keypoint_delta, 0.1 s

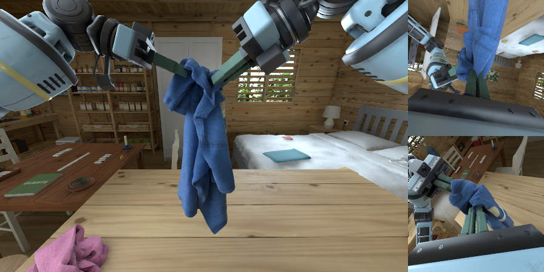R 33 -13 337, -71 57 41, 65 32 69, 5. L -47 -31 365, 92 38 13, -15 1 99, 4. Base. Head 0 18. Camera 1328, 0 31 95, 100 0 0

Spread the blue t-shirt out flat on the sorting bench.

R504503501492494494494491505 L499479493495509501494509510 B500500500
